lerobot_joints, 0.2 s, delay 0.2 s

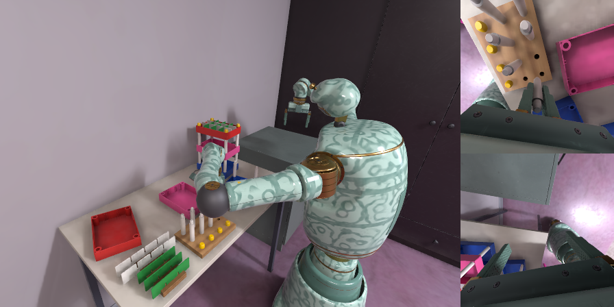R joints 145 77 -105 116 -124 140 -123, 398 -384 302, 0 0 -100, -94 -34 0, 110. L joints 94 57 -85 113 -131 109 78, 479 267 107, 0 0 -100, 84 -54 0, 17. Torso joints 230. Base. Camera -13 863 679, 52 -75 -42, -81 -58 4
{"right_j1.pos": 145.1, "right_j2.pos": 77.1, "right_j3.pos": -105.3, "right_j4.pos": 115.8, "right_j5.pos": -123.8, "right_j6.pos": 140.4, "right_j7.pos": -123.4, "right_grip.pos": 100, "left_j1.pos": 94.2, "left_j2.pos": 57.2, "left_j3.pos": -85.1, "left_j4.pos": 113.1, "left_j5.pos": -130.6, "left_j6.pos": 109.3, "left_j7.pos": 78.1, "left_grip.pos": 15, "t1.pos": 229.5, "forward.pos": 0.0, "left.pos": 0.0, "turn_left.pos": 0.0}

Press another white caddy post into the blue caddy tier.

{"right_j1.pos": 145.2, "right_j2.pos": 77.1, "right_j3.pos": -105.3, "right_j4.pos": 115.8, "right_j5.pos": -123.8, "right_j6.pos": 140.4, "right_j7.pos": -123.4, "right_grip.pos": 100, "left_j1.pos": 96.5, "left_j2.pos": 45.2, "left_j3.pos": -85.2, "left_j4.pos": 119.7, "left_j5.pos": -130.6, "left_j6.pos": 113.0, "left_j7.pos": 78.7, "left_grip.pos": 0, "t1.pos": 229.6, "forward.pos": 0.0, "left.pos": 0.0, "turn_left.pos": 0.0}
